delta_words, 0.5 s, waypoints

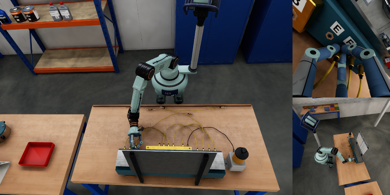R -197 1247 563, 5 21 -98, -96 -26 -10, 5, tips 0 -12 146, 7 4 145, -9 7 146. Base. Camera 1310, -8 78 62, 100 10 0

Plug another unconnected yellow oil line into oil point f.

R left 2 near 2 close 5t500508496i491495495m510493494 B500500500
